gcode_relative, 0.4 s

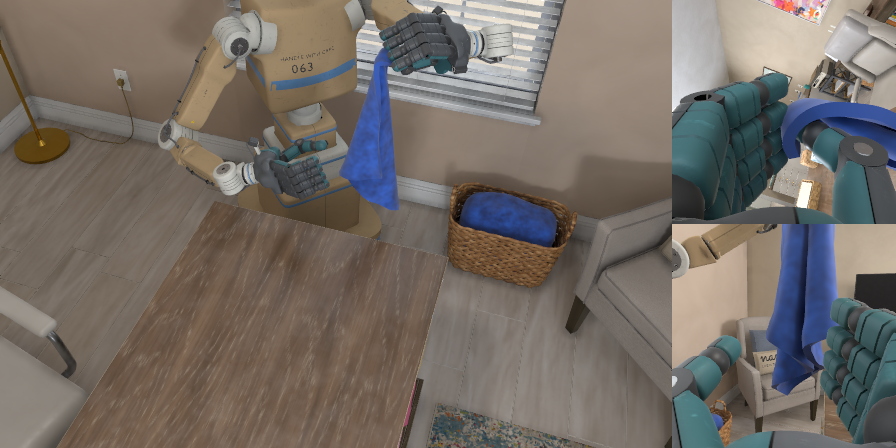R 537 -200 986, 48 82 32, 86 -51 1, 87, tips 0 -58 180, 43 54 183, 14 54 183, -14 54 183, -43 54 183. L 670 -62 1356, -12 -99 10, -35 -5 -93, 0, tips 0 18 181, 43 -6 184, 14 -6 184, -14 -6 184, -43 -6 184. Camera 1728 -751 2145, -61 31 -73, 45 89 0

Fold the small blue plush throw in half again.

T1 G91 G1 X0.0 Y0.0 Z0.0 A0.0 B0.0 C0.0 S86.7
T2 G91 G1 X0.0 Y0.0 Z0.0 A0.0 B0.0 C0.0 S0.5
